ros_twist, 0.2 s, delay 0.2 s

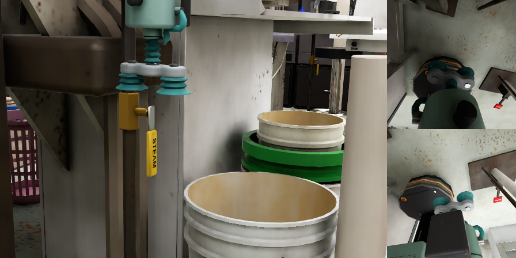R 436 -359 683, 1 1 -100, -1 -100 -1, 40. L 509 44 668, 0 0 -100, 0 -100 0, 40. Camera 31 -618 747, 87 46 -21, 47 -88 2

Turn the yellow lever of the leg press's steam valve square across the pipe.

right_twist: {linear: {x: 0.255, y: 0.127, z: -0.137}, angular: {x: 0.67, y: -0.28, z: -0.43}}
right_gripper: {position: 0.040}
left_twist: {linear: {x: 0.000, y: 0.000, z: 0.000}, angular: {x: 0.00, y: 0.00, z: 0.00}}
left_gripper: {position: 0.040}
